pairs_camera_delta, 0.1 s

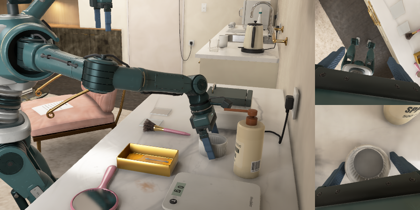R 179 132 1069, 32 92 22, -30 32 -90, 110. L -217 -312 1346, 0 94 33, 46 30 -83, 110. Camera 1410, 0 -94 -33

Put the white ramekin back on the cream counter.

R: position x=+0 y=+0 z=+0 rotation rx=+0.1 ry=+0.0 rz=-0.1 | L: position x=+0 y=+0 z=+0
